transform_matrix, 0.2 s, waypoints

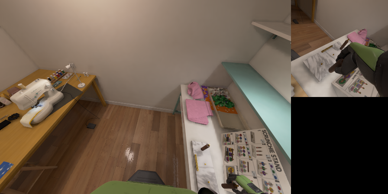R 166 -488 925, -4 7 -100, 97 25 -2, 18, tips 15 28 124, 24 62 126, 6 62 124, -10 41 60. Base. Head 5 48. Camera 128 6 1678, 67 6 -74, 9 -100 0
matrix: -0.246 0.968 -0.039 0.166 0.966 0.248 0.072 -0.488 0.080 -0.019 -0.997 0.925; gripper: 0.018; thumb: 0.015 0.028 0.124; index: 0.024 0.062 0.126; middle: 0.006 0.062 0.124; ring: -0.010 0.041 0.060
base: 0.000 0.000 0.000
head: 0.086 0.837

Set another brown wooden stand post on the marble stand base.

matrix: -0.203 0.978 -0.035 0.206 0.977 0.205 0.060 -0.470 0.066 -0.022 -0.998 0.934; gripper: 0.003; thumb: 0.015 0.033 0.124; index: 0.023 0.058 0.125; middle: 0.006 0.060 0.124
head: 0.087 0.840
